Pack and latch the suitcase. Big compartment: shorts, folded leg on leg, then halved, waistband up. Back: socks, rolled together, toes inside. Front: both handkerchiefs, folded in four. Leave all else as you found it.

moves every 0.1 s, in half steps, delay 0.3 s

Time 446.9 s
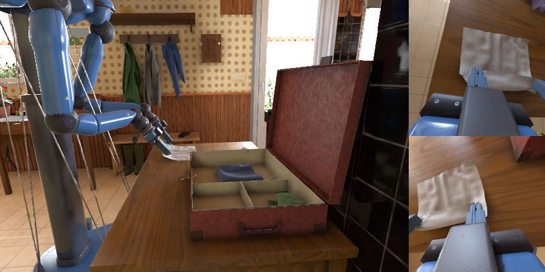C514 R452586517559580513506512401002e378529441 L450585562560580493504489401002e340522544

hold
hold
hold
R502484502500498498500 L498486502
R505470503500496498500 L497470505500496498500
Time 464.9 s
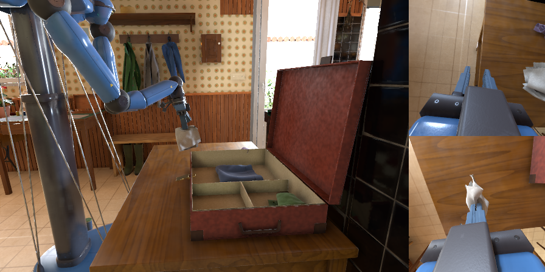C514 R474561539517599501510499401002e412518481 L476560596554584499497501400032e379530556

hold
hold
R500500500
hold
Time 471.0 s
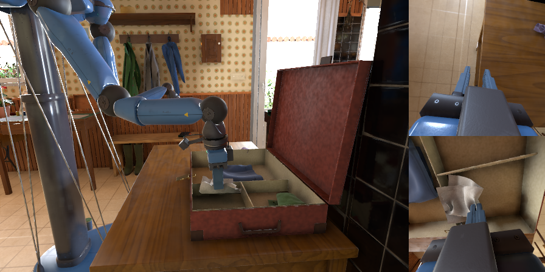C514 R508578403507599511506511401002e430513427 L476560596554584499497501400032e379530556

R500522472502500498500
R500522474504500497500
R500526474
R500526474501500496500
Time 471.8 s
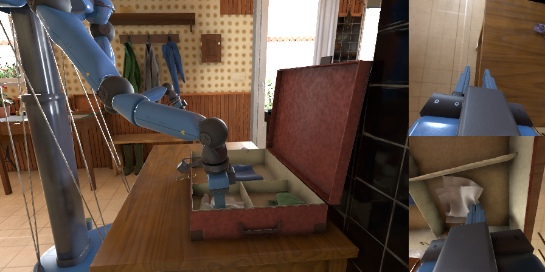C514 R508589391510598516506515401002e435506418 L476560596554584499497501400032e379530556

R500502498
hold
hold
R500502500500500500520
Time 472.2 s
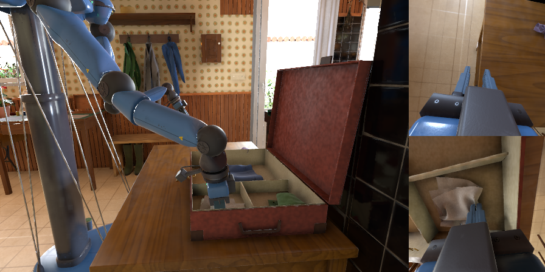C514 R508592388511598515506515401002e437504415 L476560596554584499497501400032e379530556

R501500494496500499500
R500500486490500500500
R500498486488500500500
R500498488490500500500
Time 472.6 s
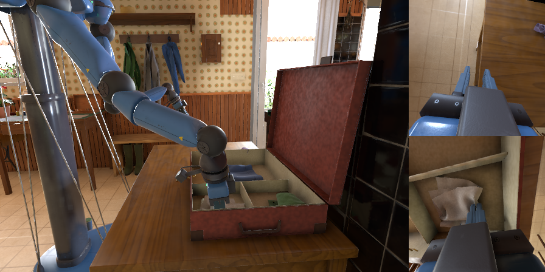C514 R508592387511598515506515401002e437504415 L476560596554584499497501400032e379530556

hold
hold
hold
R499484496498500500500
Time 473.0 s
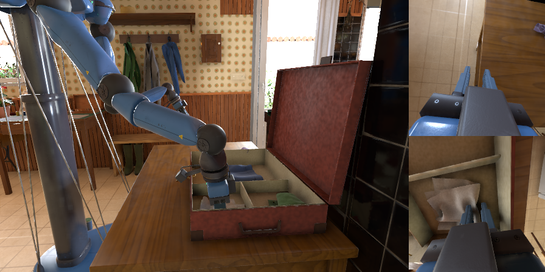C514 R508592385511599508506507400022e436505417 L476560596554584499497501400032e379530556

R499466496494500501500
R499454504492500503500
R498448514495500505500
R501448522494500503500
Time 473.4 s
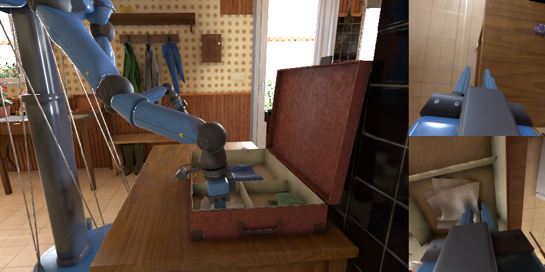C514 R508590384511599506506505400022e435506417 L476560596554584499497501400032e379530556

R503452530494500503500
R504460540
R507466545499500504500
R506478540
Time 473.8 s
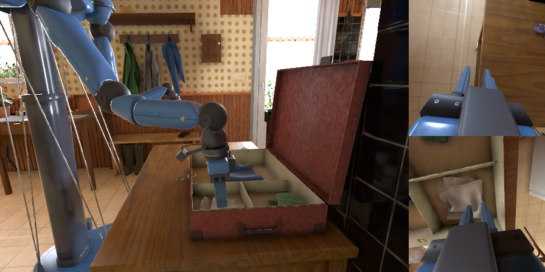C514 R508579387509600501506500400022e432510422 L476560596554584499497501400032e379530556

R504486528
R502494514
R501498504
hold
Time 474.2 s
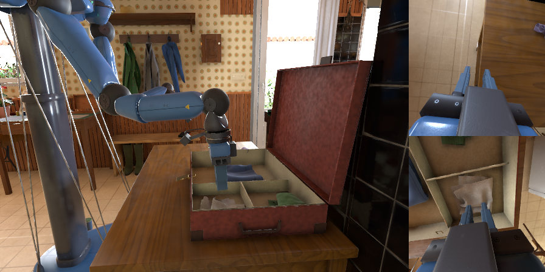C514 R509572396507600500506499400022e431512426 L476560596554584499497501400032e379530556

hold
R505510507500500500484
R508522515500500498500
R509532521499500496500
R512540524501500494500
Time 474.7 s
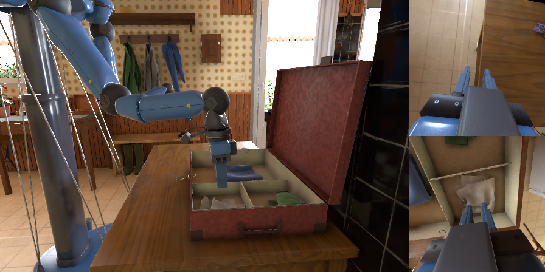C514 R509572397507600500506500400022e431513427 L476560596554584499497501400032e379530556

R512542526501500494500
R512542526499500494500
R510546523499500496500
R508546515501500496500
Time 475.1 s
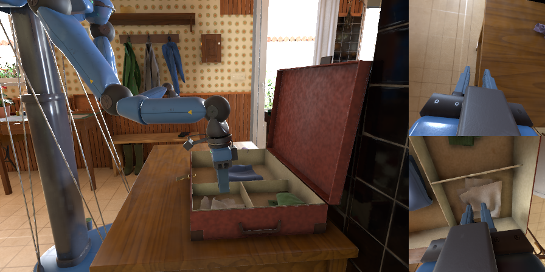C514 R512579401509600500506499400013e431513429 L476560596554584499497501400032e379530556

R505536509
R503526506500500498500
R501514504
hold
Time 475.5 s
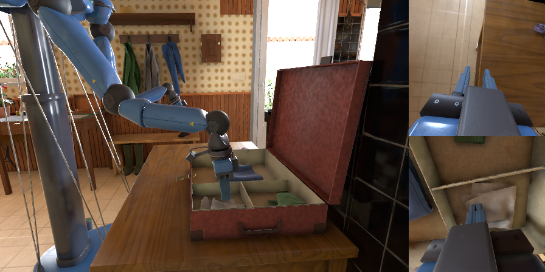C514 R514589406513599500506500400002e432512430 L476560596554584499497501400032e379530556

R500498500
hold
hold
hold
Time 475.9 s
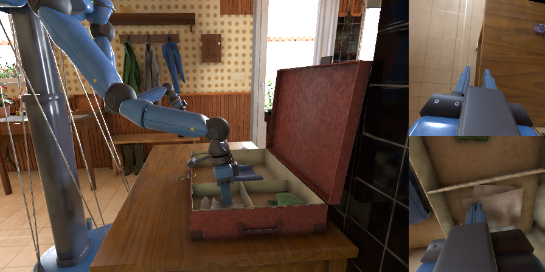C514 R514593407513599500506499400002e433512431 L476560596554584499497501400032e379530556

hold
hold
R498502500
hold
R500502500
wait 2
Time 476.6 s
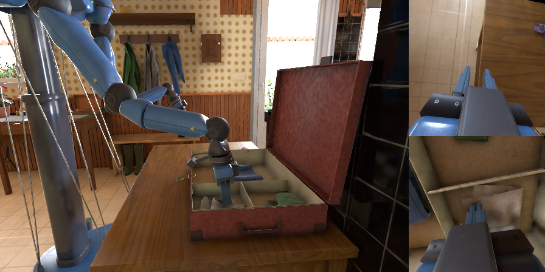C514 R514593407513599500506499400002e433512431 L476560596554584499497501400032e379530556

hold
hold
R500500500
R500502500
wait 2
R500500500
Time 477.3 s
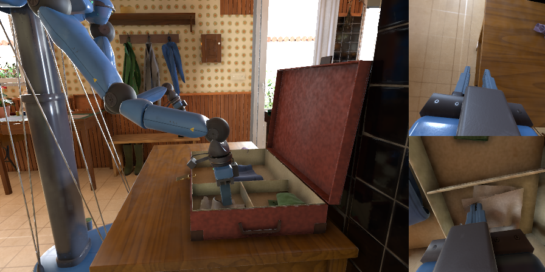C514 R514593407513599500506499400002e433512431 L476560596554584499497501400032e379530556

R502502500
R506502501
R510500500
R512502500
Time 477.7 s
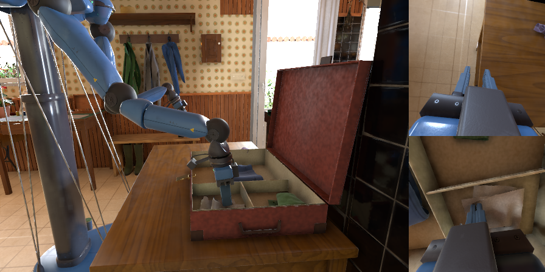C514 R514593407513599500506499400002e433512431 L476560596554584499497501400032e379530556

R512502500
R510500500
R510502500
R508502501
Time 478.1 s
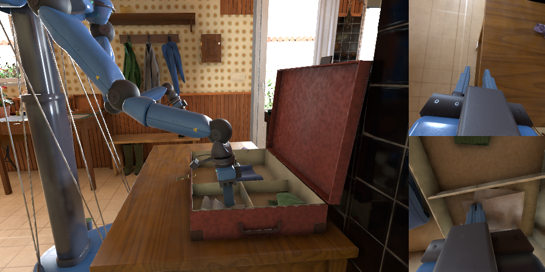C514 R517594407513599500506499400002e436510430 L476560596554584499497501400032e379530556

R506500499
hold
hold
hold
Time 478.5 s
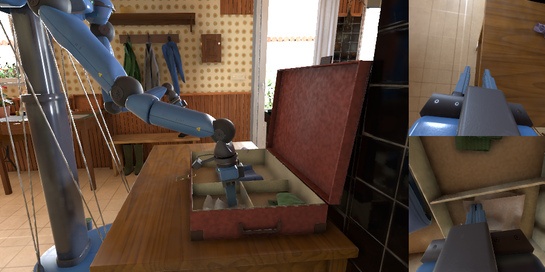C514 R519594407513599500506499400002e439507429 L476560596554584499497501400032e379530556

hold
R500498500
R498486500
R496472501502500498500
R496460503
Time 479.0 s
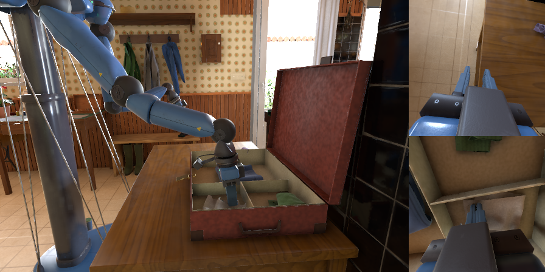C514 R519594407513599500506499400002e439507429 L476560596554584499497501400032e379530556

R492450503
R487446506
R481450509
R481450509
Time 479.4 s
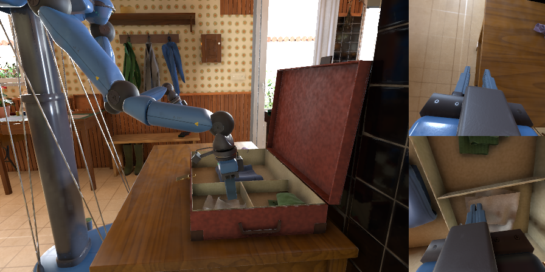C514 R518587408514599501506500400002e435510430 L476560596554584499497501400032e379530556

R483452507
R485462506
R489474506
R494486503
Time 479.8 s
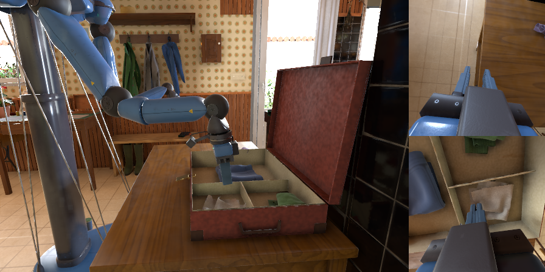C514 R514575409515599501506500400002e430515432 L476560596554584499497501400032e379530556

hold
hold
R489496506500498498530 L511500480
R476490514501498496500 L524502460500502498500
